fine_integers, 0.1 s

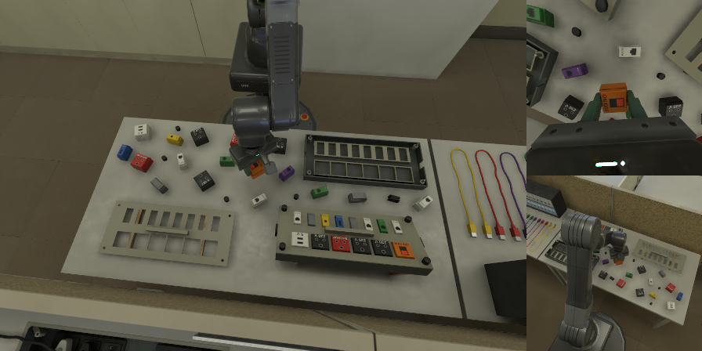R 531 11 798, 0 0 -100, 62 -78 0, 44. Base. Camera 843 76 1430, -41 -6 -91, -10 99 -2
53057,1053,79787,-29672,-10300,-35,4374,0,0,0

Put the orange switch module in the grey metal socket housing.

52705,5740,80375,-29162,-11650,-18,3197,4,-10,0
